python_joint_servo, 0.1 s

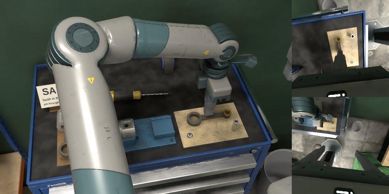R joints 123 38 -68 112 -47 115 -91, 401 -188 339, 0 0 -100, 0 -100 0, 128. L joints 116 10 -113 100 -66 69 -9, 550 -30 45, 0 0 -100, -100 -1 0, 0. Torso joints 680. Camera -2 209 817, 64 -7 -77, -16 -99 -4
right.servo_j([2.143, 0.663, -1.190, 1.947, -0.815, 2.005, -1.590])
right.gripper.move(0.128)
left.servo_j([2.029, 0.177, -1.970, 1.746, -1.161, 1.209, -0.160])
left.gripper.move(0.000)
torso.move(0.680)

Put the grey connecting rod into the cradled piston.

left.servo_j([2.021, 0.176, -1.976, 1.752, -1.170, 1.200, -0.154])
left.gripper.move(0.028)
